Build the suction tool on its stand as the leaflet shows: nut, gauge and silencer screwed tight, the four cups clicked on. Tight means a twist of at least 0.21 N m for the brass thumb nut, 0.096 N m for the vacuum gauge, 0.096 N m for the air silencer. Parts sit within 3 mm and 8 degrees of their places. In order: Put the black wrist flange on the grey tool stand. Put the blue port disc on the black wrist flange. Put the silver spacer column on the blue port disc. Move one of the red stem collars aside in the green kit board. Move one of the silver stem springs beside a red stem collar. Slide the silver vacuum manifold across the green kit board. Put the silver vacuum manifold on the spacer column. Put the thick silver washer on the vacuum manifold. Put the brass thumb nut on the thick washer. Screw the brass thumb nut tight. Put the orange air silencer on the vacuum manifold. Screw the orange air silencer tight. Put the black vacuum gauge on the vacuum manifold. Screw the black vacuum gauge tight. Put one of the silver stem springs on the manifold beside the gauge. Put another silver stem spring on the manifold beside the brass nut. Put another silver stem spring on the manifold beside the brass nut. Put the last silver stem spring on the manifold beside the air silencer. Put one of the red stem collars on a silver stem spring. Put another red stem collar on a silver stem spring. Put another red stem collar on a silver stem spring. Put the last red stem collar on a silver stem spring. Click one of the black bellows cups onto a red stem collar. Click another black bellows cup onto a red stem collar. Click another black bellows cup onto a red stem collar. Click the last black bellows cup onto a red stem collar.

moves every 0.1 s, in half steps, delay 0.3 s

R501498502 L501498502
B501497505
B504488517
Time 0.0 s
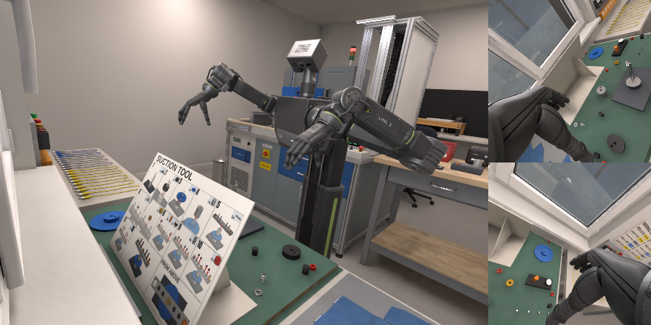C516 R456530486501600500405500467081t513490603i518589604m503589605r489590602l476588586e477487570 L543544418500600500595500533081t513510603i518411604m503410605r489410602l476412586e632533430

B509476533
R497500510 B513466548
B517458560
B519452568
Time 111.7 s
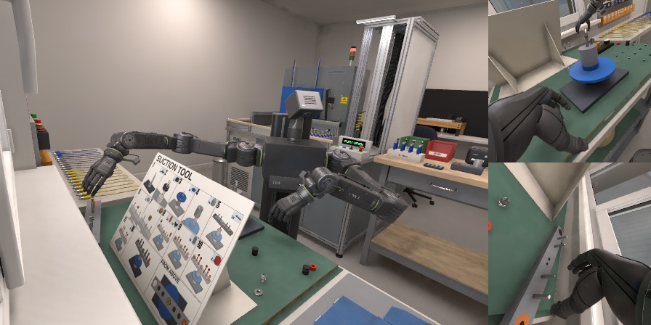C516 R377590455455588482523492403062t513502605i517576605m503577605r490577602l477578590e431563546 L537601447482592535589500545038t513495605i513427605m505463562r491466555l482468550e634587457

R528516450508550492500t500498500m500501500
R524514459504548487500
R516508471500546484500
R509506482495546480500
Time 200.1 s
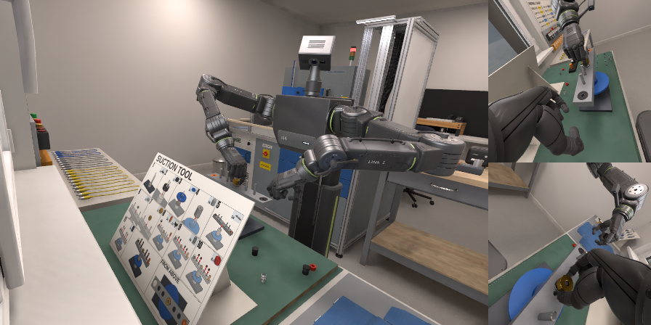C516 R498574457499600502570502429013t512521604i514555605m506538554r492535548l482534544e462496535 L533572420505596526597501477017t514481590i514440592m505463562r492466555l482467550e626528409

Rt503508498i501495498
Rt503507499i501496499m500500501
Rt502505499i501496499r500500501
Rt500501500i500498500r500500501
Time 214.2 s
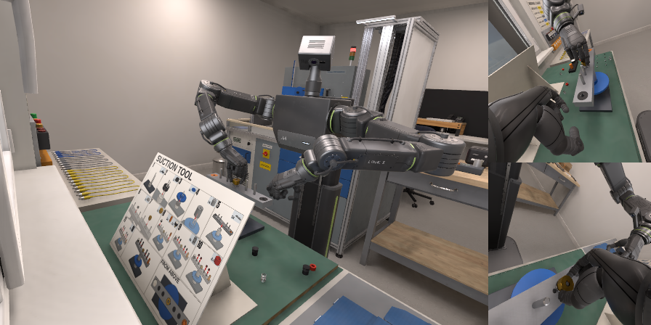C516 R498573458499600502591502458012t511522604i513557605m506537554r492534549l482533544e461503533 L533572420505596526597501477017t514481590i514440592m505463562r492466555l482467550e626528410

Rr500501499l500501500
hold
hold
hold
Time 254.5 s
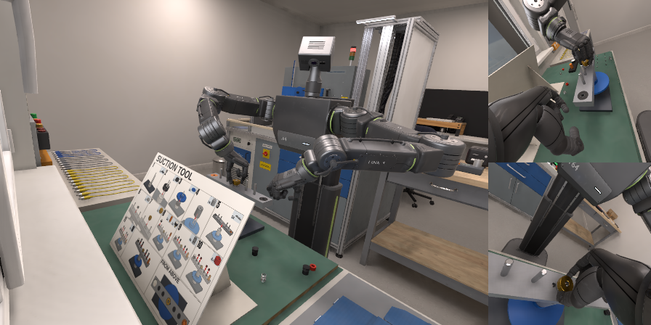C516 R498574458499600501596500528015t512520605i512557606m506537562r492534555l482533550e467510519 L533572420505596526597501477017t514481590i514440592m505463562r492466555l482467550e626528409

R499496504498626499500t503514497m500500497r500500498l501501498
R501496502498626499500r500500498
R503496503497618497500m500500497r500500498l500500498
R501496502497586497500
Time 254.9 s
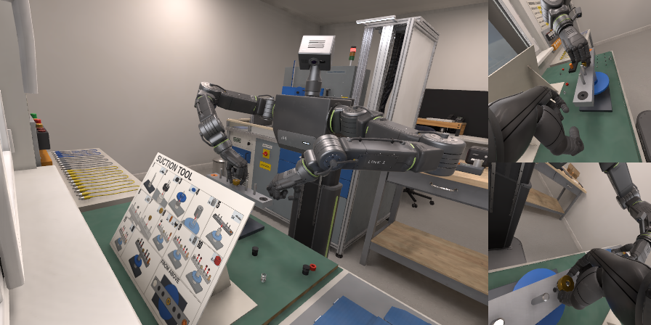C516 R498574458499600502594502466012t512522604i513556605m506537559r492533553l482533548e461505531 L533572420505596526597501477017t514481590i514440592m505463562r492466555l482467550e626528410

R501494504497548497500m500500498r500500498l500500498
Rt504515496m500500498r500500498
hold
hold
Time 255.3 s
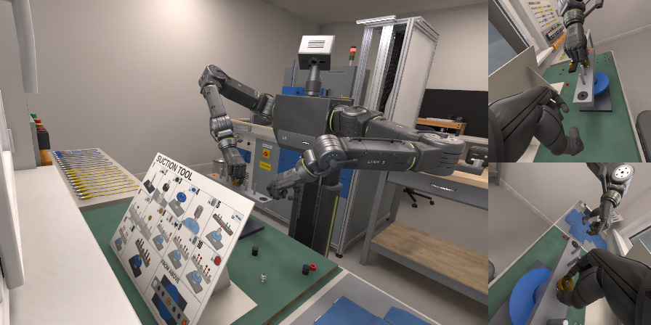C516 R498574458500600501554501416012t511521604i513555605m506537556r492533551l482533546e466487534 L533572420505596526597501477017t514481590i514440592m505463562r492466555l482467550e626528409

Rm500501499r500501499l500501499
Rt502507498i501493498
Rt499500500i500499500m500500501r500500501l500500501
Rt500499500i500501500m500499501r500499501l500499501
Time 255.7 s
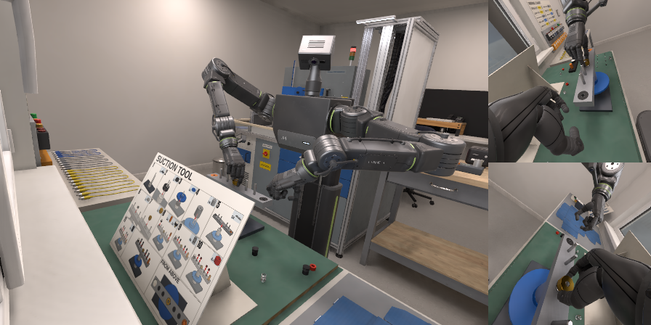C516 R498574458501600501547500412012t512522604i513556606m506537554r492533549l482533544e469483532 L532572420505596526597501477017t514481590i514440592m505463562r492466555l482467550e626528409

Rt500498500i500501500
Rt500498500i500502500
Rt500497500i500502500
Rt501496500i500505500m500500503r500500502l500500501
Rt501497500m500500505r500500503l501499502
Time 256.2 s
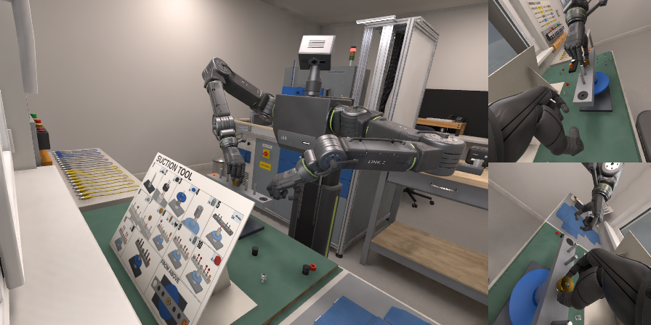C516 R498574458501600501547500412015t511520605i513558606m506537554r492533549l482533545e469482532 L533572420505596526597501477017t514481590i514440592m505463562r492466555l482467550e626528410

Rm500500505l500500504
Rm500500505
Rr500500502
Rl500500501
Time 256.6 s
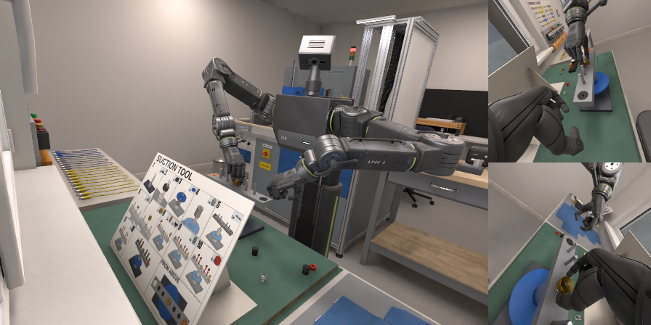C516 R498574458501600501547500412021t512516605i513562606m506537558r492533551l482533546e469482532 L533572420505596526597501477017t514481590i514440592m505463562r492466555l482467550e626528409

R501500502500480500500m499500501l500500501
R501500502500442500500r500501502l501500501e441612534
R499500504500406500500
R495500505500384500500e458644501
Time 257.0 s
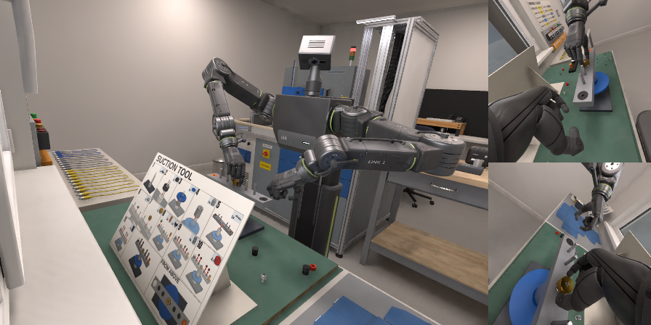C516 R498574458501600501547500412022t512516605i513563606m506537562r492533554l482533549e469482532 L533572420505596526597501477017t514481590i514440592m505463562r492466555l482467550e626528409

R495498505499376498500e489610464
R499498504499374498500
R503498503499374498500e531550419
R506498502501374498500e545530405
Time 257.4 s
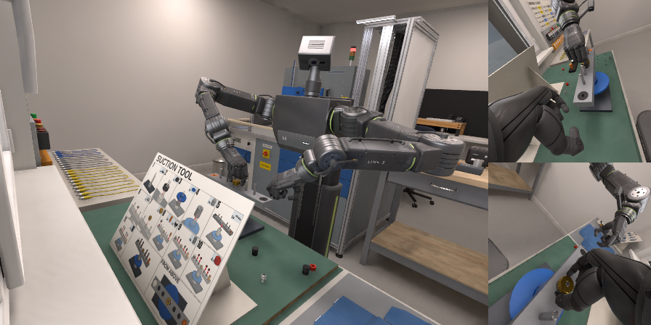C516 R498574458499600501584502445022t512515605i513563606m505537562r492534555l483533550e460501536 L532572420505596526597501477017t514481590i514440592m505463562r492466555l482467550e626528409

R506498502501396498500e547506413
R504496501502434501500
hold
R501498504499490502500
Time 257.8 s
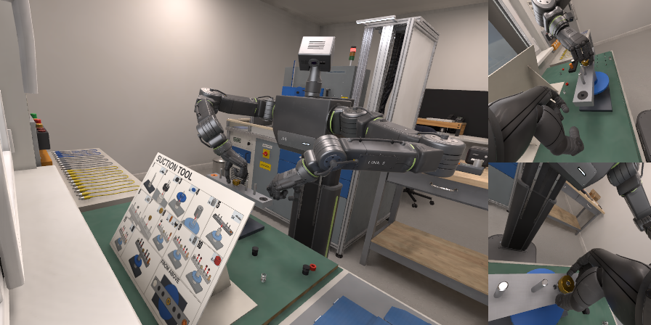C516 R498574458500600500599500513022t512515605i513563606m505537562r492534555l483533550e463512525 L533572420505596526597501477017t514481590i514440592m505463562r492466555l482467550e626528409

hold
hold
R499500502t500503500i499496500
R498498499t500509500i499494500
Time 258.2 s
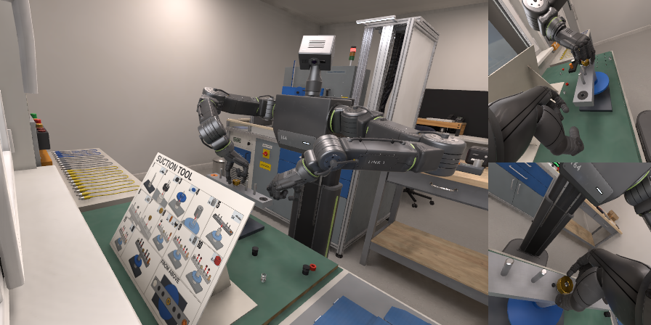C516 R499574458500600501595500533022t512515605i513563606m505537562r492534555l483533550e467511518 L533572420505596526597501477017t514481590i514440592m505463562r492466555l482467550e626528409

Rt501505500i500493500
R499498502500506500500t500505500i500493500
R501500502500536500500t500502499i500495499e488492522
R499500502500570500500t500508498i501491497m500500499r499500499l500500499
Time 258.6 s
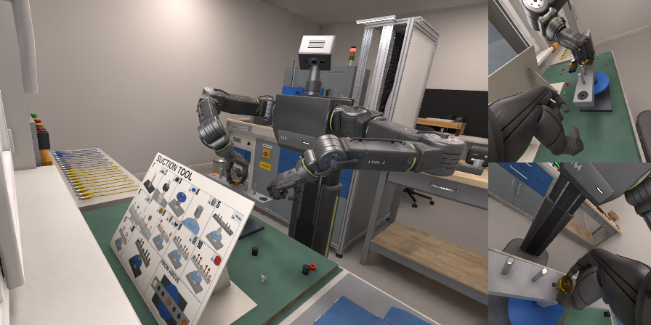C516 R498574458500600500594500533018t512518605i512560606m505537562r492534555l483533550e467511518 L533572420505596526597501477017t514481590i514440592m505463562r492466555l482467550e626528410

R499500504500596500500t501513497i502487496m501500497r500500497l500500498e465480567
R499498504500608500500t502514496i502487496
R499498504498612499500i502486496m500500497l500500498e474456572
R499496504499608498500m500500497r500500498l500500498
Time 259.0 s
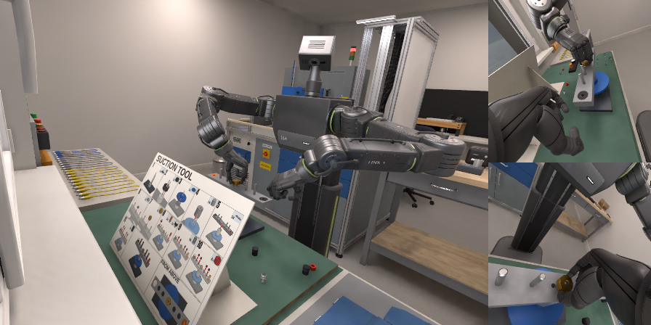C516 R498574457499600501599501511013t512521604i513556605m505537561r492534555l482533549e466510521 L533572420505596526597501477017t514481590i514440592m505463562r492466555l482467550e626528409

R499496504499578498500t503513497r500500498
R501496504499544498500m500500497r500500498l501501498
hold
Rt504513497m500500498r499500498l500501498
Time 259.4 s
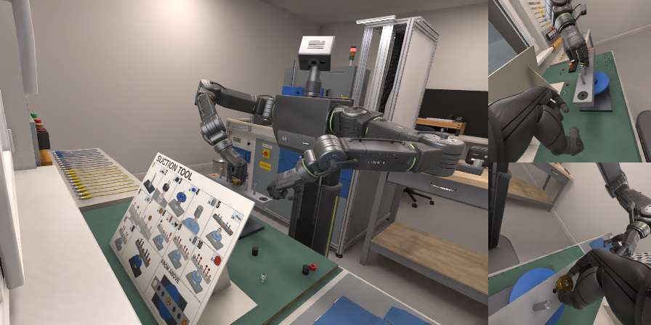C516 R498574458499600501591501459012t511522604i513556605m505537558r492534552l482533547e461504532 L533572420505596526597501477017t514481590i514440592m505463562r492466555l482467550e626528409

hold
Ri501487496m500501498r500501498l500500498
hold
Rt503510498i501490498l500501499
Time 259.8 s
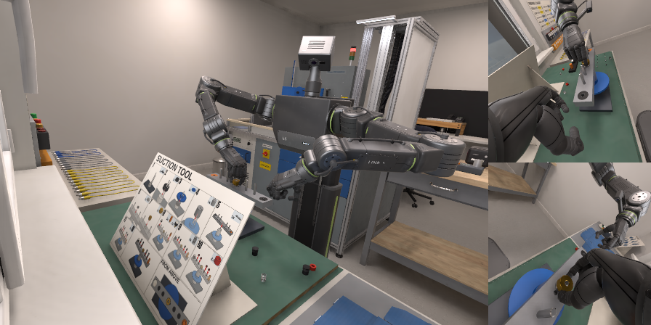C516 R498574458500600501581500442012t511522604i513556605m505537555r492534550l482534545e461500535 L533572420505596526597501477017t514481590i514440592m505463562r492466555l482467550e626528409

Rt501504499i501497499m500499501r500499500l500500501
Rt500499500i501500500m500499501r499499501
Rt500499500i501501500
Rt500498500i500502500
Rt500498500i500502500
Rt500495500i500504500m500500502r500500501l500500501
